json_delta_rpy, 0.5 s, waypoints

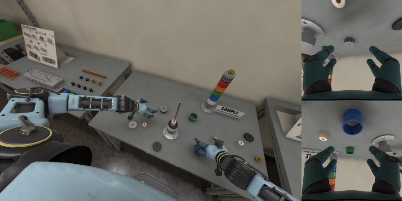R 419 -148 112, 62 29 -73, -42 91 0, 80, tips 18 -48 131, 19 48 131, -19 48 131, -19 -48 131. L 489 208 125, 60 -31 -74, 45 89 -1, 80, tips 18 48 131, 19 -48 131, -19 -48 131, -19 47 131. Base. Camera 122 31 708, 57 26 -78, 41 -91 0

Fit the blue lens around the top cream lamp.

{"right": {"position": {"x": 0.1, "y": 0.1, "z": -8.7}, "grip": 0.72, "thumb": {"thumb_x": 0.0, "thumb_y": 0.2, "thumb_z": 0.0}, "index": {"index_x": 0.0, "index_y": -0.3, "index_z": 0.1}, "middle": {"middle_x": 0.0, "middle_y": -0.2, "middle_z": 0.1}, "ring": {"ring_x": 0.0, "ring_y": 0.2, "ring_z": 0.1}}, "left": {"position": {"x": 95.4, "y": 143.1, "z": -40.1}, "rotation": {"roll": 0.2, "pitch": -0.4, "yaw": 16.9}, "thumb": {"thumb_x": 0.0, "thumb_y": 0.6, "thumb_z": 0.7}, "index": {"index_x": 0.0, "index_y": 0.1, "index_z": 0.4}, "middle": {"middle_x": 0.0, "middle_y": 0.4, "middle_z": 0.2}, "ring": {"ring_x": 0.0, "ring_y": 0.4, "ring_z": 0.0}}, "base": {"forward": -0.1, "left": -0.1, "turn_left": 0.0}}
